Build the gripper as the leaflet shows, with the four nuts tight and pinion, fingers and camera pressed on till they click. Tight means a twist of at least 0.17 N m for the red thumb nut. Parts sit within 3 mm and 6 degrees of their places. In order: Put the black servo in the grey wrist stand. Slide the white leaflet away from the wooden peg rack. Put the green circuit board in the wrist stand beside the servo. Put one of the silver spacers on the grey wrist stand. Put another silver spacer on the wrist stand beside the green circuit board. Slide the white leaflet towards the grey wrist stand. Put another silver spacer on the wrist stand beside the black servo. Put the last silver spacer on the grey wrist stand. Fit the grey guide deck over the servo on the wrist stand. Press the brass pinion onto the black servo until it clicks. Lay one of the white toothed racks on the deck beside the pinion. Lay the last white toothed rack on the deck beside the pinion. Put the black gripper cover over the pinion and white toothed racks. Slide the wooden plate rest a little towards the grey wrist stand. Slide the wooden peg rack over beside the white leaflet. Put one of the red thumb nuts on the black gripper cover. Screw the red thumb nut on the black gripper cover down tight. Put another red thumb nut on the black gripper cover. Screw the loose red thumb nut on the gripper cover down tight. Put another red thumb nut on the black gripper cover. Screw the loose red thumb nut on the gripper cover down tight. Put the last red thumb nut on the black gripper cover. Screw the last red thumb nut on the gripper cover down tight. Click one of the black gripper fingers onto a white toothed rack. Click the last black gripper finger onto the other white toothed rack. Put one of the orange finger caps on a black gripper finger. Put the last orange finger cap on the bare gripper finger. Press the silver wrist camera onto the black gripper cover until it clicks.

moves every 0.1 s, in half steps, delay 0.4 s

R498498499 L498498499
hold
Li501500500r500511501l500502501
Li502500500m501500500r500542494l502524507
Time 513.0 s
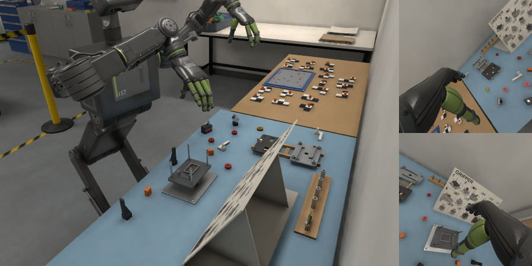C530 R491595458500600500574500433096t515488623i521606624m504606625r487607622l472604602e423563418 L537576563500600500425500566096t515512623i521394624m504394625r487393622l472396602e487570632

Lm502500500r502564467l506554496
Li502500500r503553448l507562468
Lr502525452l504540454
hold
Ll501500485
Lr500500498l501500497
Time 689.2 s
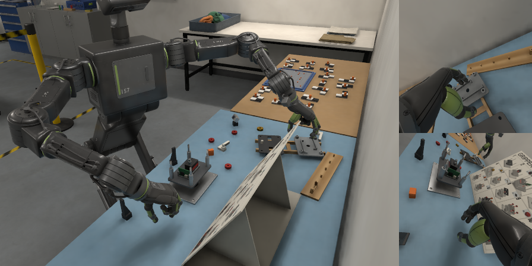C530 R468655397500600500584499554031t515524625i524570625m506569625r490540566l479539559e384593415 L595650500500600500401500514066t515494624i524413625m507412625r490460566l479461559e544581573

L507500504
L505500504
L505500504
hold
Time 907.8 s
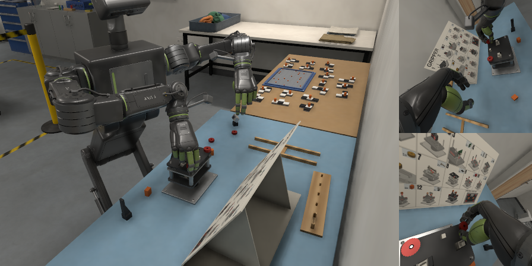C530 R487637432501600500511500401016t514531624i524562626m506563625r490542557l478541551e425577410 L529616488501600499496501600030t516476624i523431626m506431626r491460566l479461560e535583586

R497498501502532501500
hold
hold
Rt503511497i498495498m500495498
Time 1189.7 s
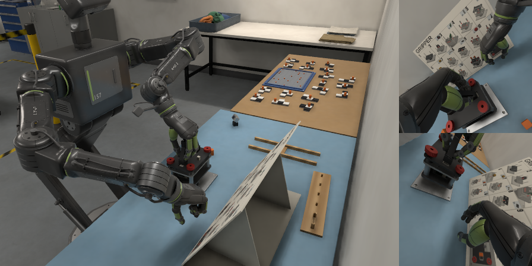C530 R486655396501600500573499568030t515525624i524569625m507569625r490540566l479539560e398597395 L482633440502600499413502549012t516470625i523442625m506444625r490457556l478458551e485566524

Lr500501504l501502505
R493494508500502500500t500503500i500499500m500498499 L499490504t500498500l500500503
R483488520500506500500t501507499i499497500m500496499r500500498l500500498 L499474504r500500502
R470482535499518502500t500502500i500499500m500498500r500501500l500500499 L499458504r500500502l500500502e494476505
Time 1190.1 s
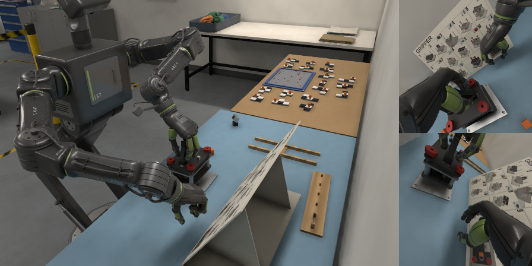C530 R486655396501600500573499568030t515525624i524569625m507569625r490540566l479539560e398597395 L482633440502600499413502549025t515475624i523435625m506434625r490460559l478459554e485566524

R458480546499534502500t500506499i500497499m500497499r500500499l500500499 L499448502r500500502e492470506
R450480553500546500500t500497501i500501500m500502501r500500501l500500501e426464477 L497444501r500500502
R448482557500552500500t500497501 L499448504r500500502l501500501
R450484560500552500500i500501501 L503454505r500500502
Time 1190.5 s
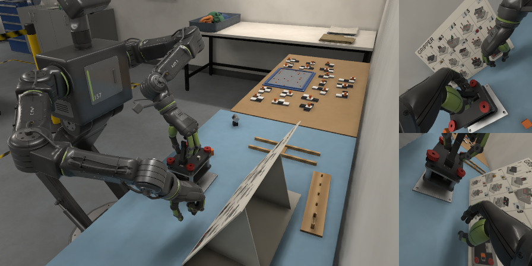C530 R483653400500600500578500563023t515529624i523567625m507566625r490540565l479539559e392595392 L482628440502600499413502549024t515473624i523434625m507434625r490460563l478460557e484563525

R449490562502550501500e452488493 L508464509500504500500r500500502e499492502
R449494562502550501500e459512496 L511472512500508500500t500503500i500497500m500497500l500501501e505490516
R447500561500552500500e473524500 L526478523500518500500
R448504559500554500500e487520500 L543486537500532500500
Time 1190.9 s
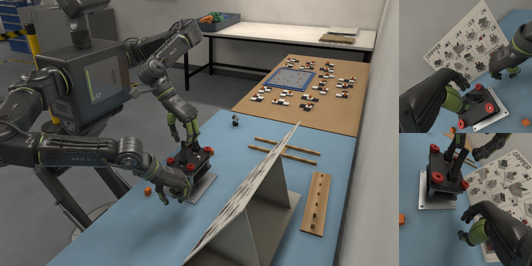C530 R472650412500600499595500531026t515527624i523568625m507568626r490540566l479539559e377588388 L482617441502600499413502549024t515473624i523434625m507434625r490460565l479460559e483558526

R455506555500552500500 L556496547499544502500
R462510547500544500500 L563504553501552503500i500499500
R469510538501534498500 L567512555502558501500
R471512531500524500500 L567524555500558500500
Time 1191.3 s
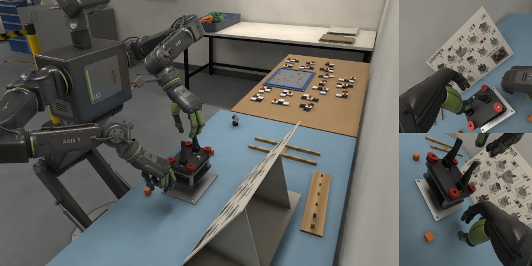C530 R460650424500600500600500493027t515526625i524568626m507568626r490540566l479539559e370591388 L488613445502600499421502561029t515475624i523431625m507431625r490460566l478461560e487557535

R478510523500514500500 L562532551500556500500
R484508518500508500500 L553536546500554500500
R489504513 L543536537501548498500e509544530
R493502508499502502500 L533534529501540498500e506538521
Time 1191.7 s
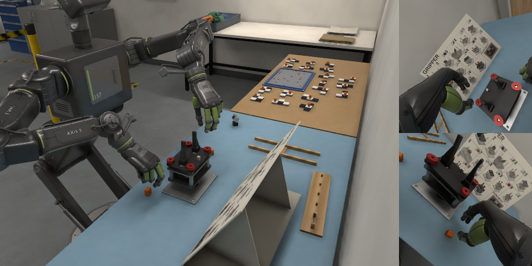C530 R453653433501600500594499466027t515526625i524568626m507568626r490540566l479539559e373595388 L502616457501600499452501588030t515476624i523431625m507431625r490460566l478461560e495566555

L524530522501528498500e505534512
L521526519500520500500e503524505
Re503496499 L514520515500512500500e503520503
L507512511500506500500e502514501
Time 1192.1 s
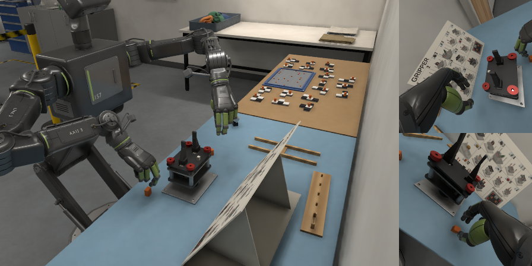C530 R450654436501600500593499462027t515526625i524568626m507568626r490540566l479539559e375597389 L512624465501600500486501599030t515476624i523431625m507431625r490460566l478461560e498577563

L505506506
L503506505500502500500
hold
hold
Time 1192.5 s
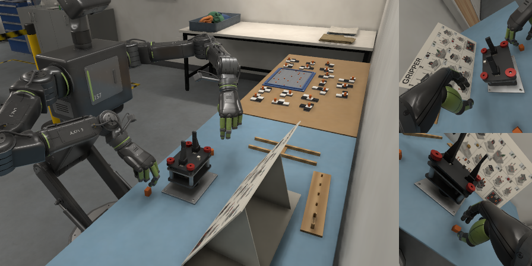C530 R450654435501600500593499462027t515526625i524568626m507568626r490540566l479539559e375596389 L516629468501600499497501600030t515476624i523431625m507431625r490460566l478461560e498581565

L499498502
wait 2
R499516502500498500500
R499534502500496500500
R499540502500496500500
R500536500500496500500
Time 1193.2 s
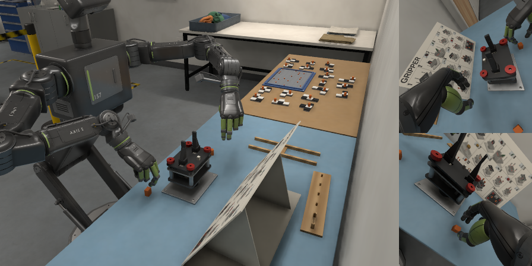C530 R450654436501600500593499462027t515526625i524568626m507568626r490540566l479539559e375596389 L516630468501600499498501600030t515476624i523431625m507431625r490460566l478461560e498582565

R499520502
hold
hold
R499498502t500506500i500494500m500494500
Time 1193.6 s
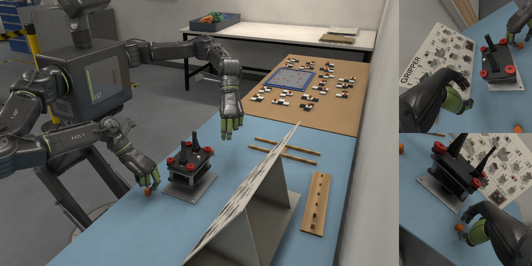C530 R450662435500600500594500465027t515526625i524568626m507568626r490540566l479539559e375600389 L516630468501600500498500600030t515476624i523431625m507431625r490460566l478461560e498582565

hold
Rt500506500i500494500m500494500
Rt500505500i500494500m500494500
Rt500505500i500494500m500494500
Rt500505500i500494500m500494500
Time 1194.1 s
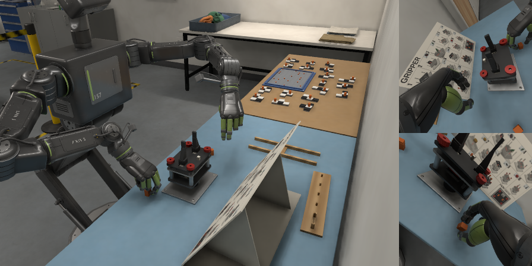C530 R450663435500600500594500465022t515528625i524565626m507566626r490540566l479539559e375600389 L516630468501600500498501600030t515476624i523431625m507431625r490460566l478461560e498582565

Rt500504499i500498499m500498499
Rt501509497i499497498m499497498r500500498l500500498
Rt501511496i499496498m499496497r500500497
Rl501500497
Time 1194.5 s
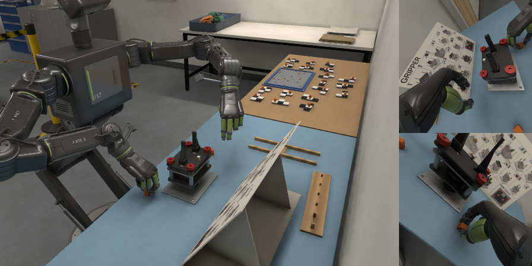C530 R450663435500600500594500465011t515533625i524559626m507559626r490540566l479539559e375600389 L516630468501600500498501600030t515476624i523431625m507431625r490460566l478461560e498582565

Rt500511497i499493498m500494498r500500497
Rr500500497l501501498
Rl501500498
R499494502t501511497r500500497l500500498
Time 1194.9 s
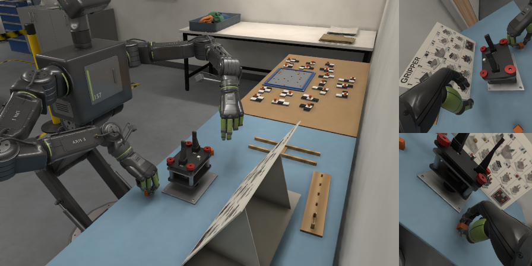C530 R450663436500600500594500465010t515534625i524559626m506559626r490540564l479539558e375600389 L516630468501600500498500600030t515476624i523431625m507431625r490460566l478461560e498582565

R499480502500498500500
R499464502500494500500r500500497l500500498
R504444501500480500500
R508428502500464500500
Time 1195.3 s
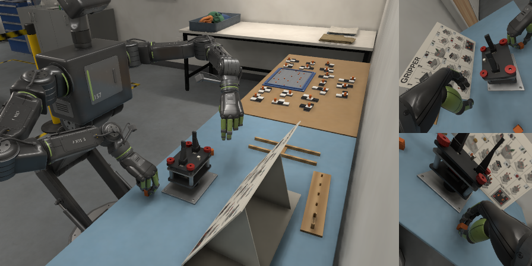C530 R450663436500600500594500465010t515533625i524558626m507559626r491540561l479540555e375600389 L516630468501600500498500600030t515476624i523431625m507431625r490460566l478461560e498582565

R510424503500450500500r499501499l500501498e471446493
R515424505500442500500
R523424505500442500500
R532422506500440500500t502511497r500501499l500501499
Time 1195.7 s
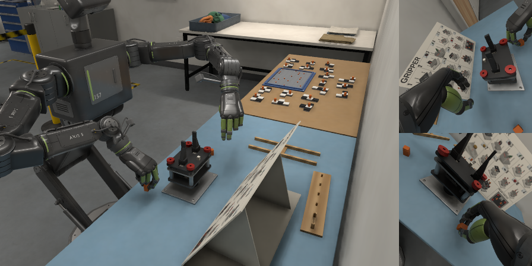C530 R451654436500600500597500476010t515533625i524558626m507559626r491540558l479540553e371594388 L516630468501600500498500600030t515476624i523431625m507431625r490460566l478461560e498582565

R539422508500440500500
R544424512500440500500
R548430513500440500500r500502499
R548436513500440500500
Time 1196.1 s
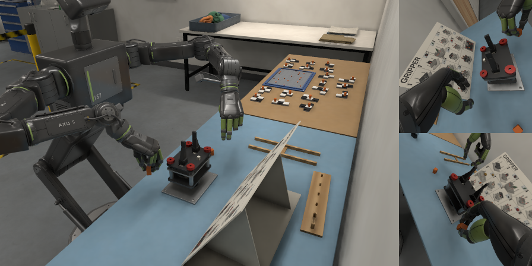C530 R455638436500600500598500518010t515533625i524558626m507559626r490541557l479541551e370584388 L516630468501600500498500600030t515476624i523431625m507431625r490460566l478461560e498582565

R546444513500442500500
R544452512500448500500
R543460511500456500500
R539468510500464500500
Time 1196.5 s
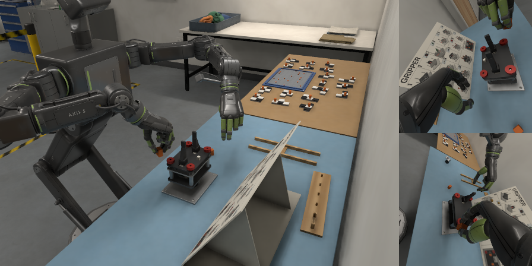C530 R466622438500600499580500559010t515533625i524558626m507558626r490542556l478541551e383580390 L516630468501600500498500600030t515476624i523431625m507431625r490460566l478461560e498582565

R533484508500476500500e552492523
R527498507500486500500
R515508505500492500500
R506516502500496500500
